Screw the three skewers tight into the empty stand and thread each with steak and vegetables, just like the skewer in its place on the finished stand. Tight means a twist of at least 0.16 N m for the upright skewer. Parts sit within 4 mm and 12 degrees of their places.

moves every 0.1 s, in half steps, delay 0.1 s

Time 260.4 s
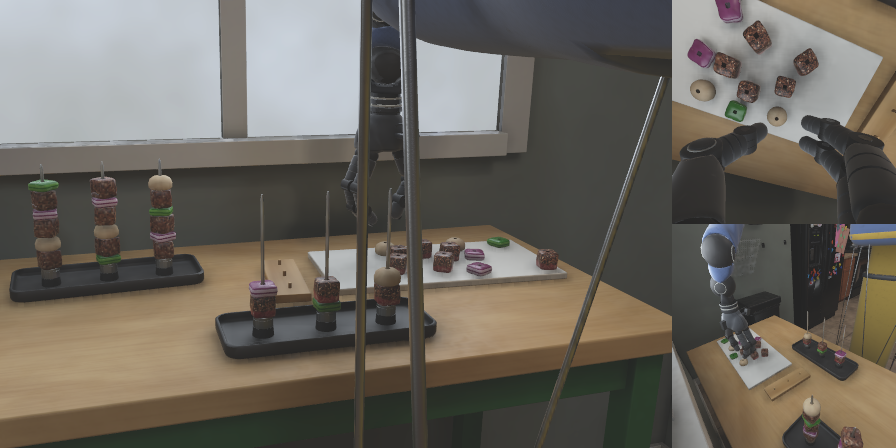C515 R524581571499600500415499447042t500467676i515532678m485532678e598431520

R502516498
R501508496
R501504496
hold
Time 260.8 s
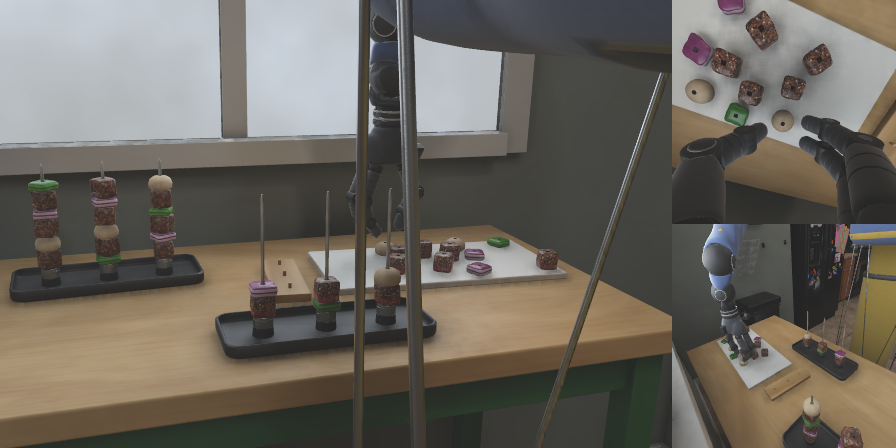C515 R525585572499600500415499447042t500467676i515532678m485532678e598433520

R499498496
hold
hold
R500508498
R500520498
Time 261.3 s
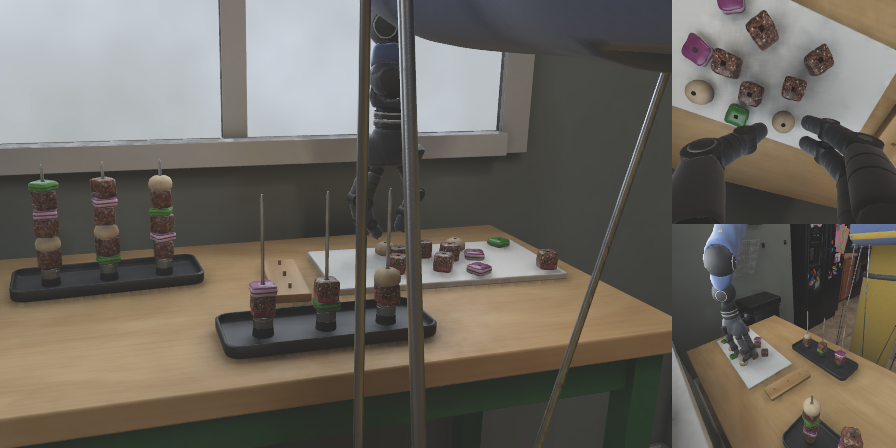C515 R525586572499600500415499447042t500467676i515532678m485532678e597434520

R500530498
R500532500
R501526496
R501514496
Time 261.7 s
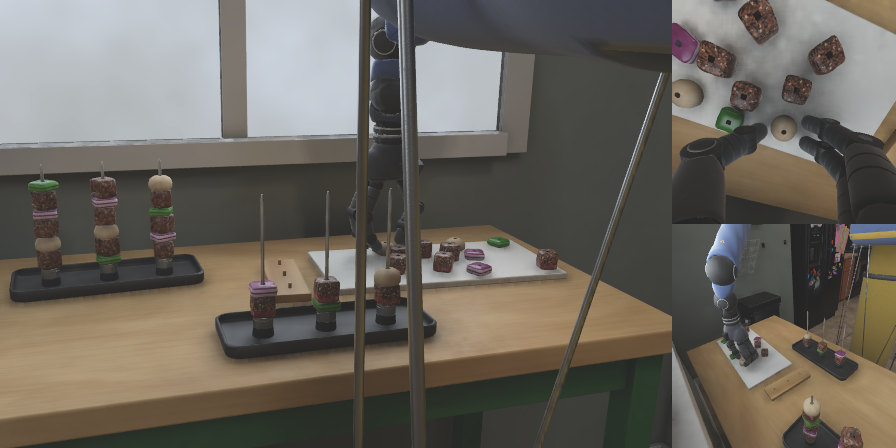C515 R525593572499600500416499446042t500467676i515532678m485532678e595439519

R500506498
R500504498t500504500i500496500m500496500
R499502496t500505500i500495500m500495500
R499502496m500495500
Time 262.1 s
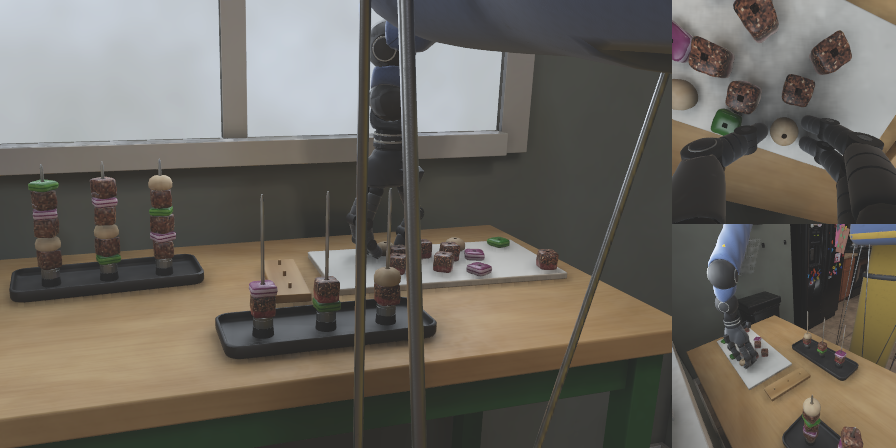C515 R525595572499600500416499446037t500470676i515529678m485530678e595440519

Rt500505500i500495500m500495500
Rt500505500i500495500m500495500
Rm500495500
Rt500499500i500495500m500499500
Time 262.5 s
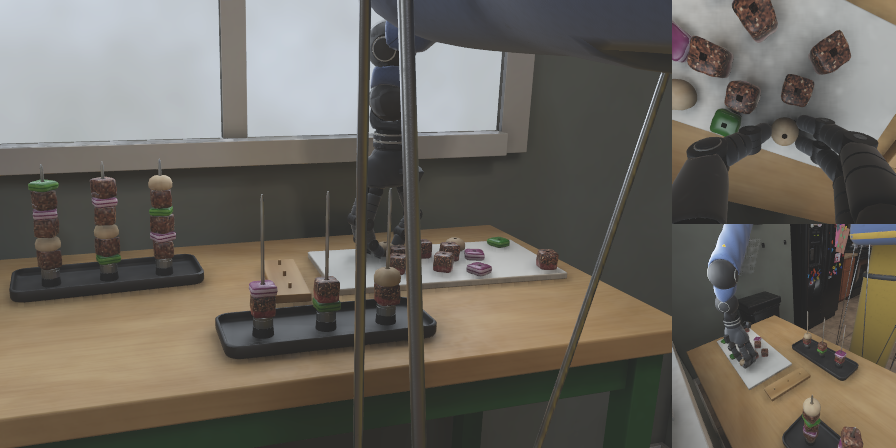C515 R525595572499600500416499447029t500473677i515525678m485526678e595441519

Rt500502500i500499500m500499500
R502500498t500505498i500497499m500497499
R502496498t500509497i500496498m500495498
R500492498i500495498m500494498
R500486498m500493498
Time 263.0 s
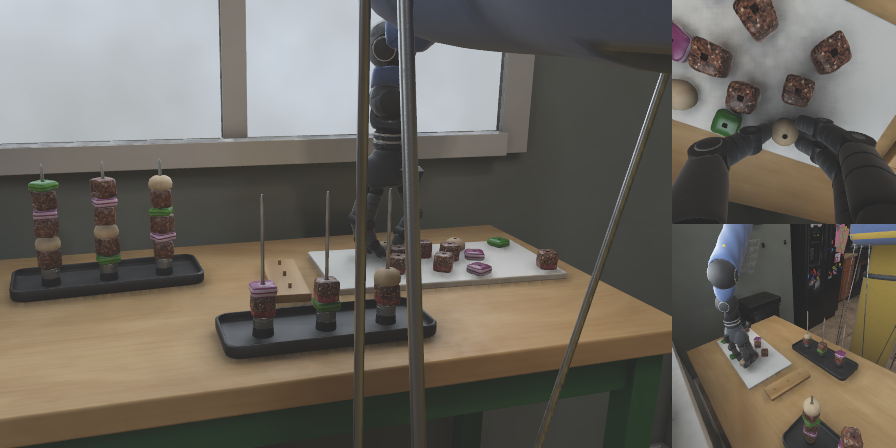C515 R525595572499600500416499447027t500475676i515523677m485526678e595440519

R499474496
R497462494e497478505
R483446483500502500500
R463438466500504500500
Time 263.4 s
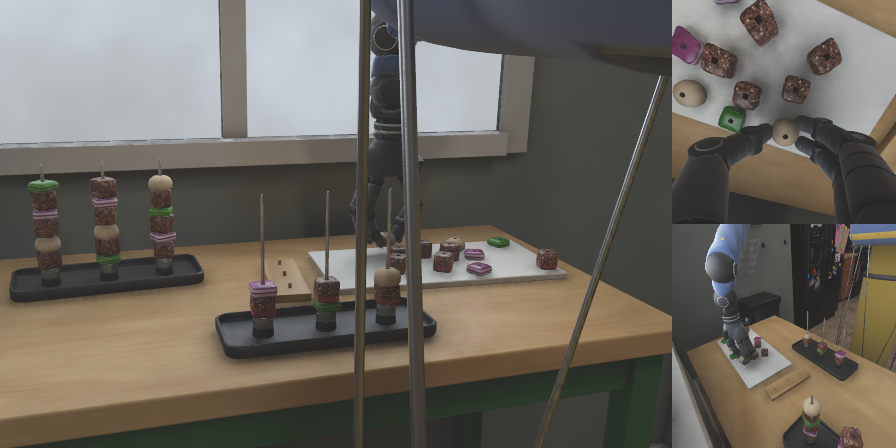C515 R524587570499600501415499447026t500475676i515522677m485526678e597434520

R441442448500506500500
R430452432498506498500
R432452421498508498500e471482499
R445450415500510500500e486474501
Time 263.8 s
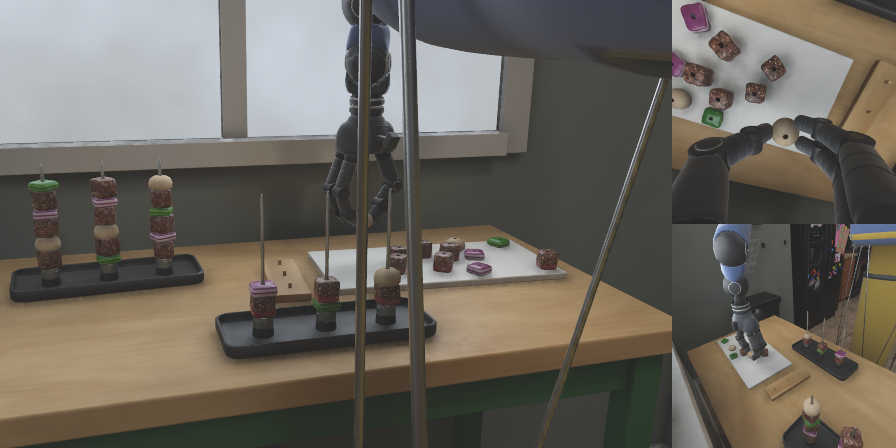C515 R510576557499600501413499452026t500475676i515522677m485526678e594428520

R466448407500510500500
R479448398498508500500
R484448395498508500500
R484448395498508498500e504482501
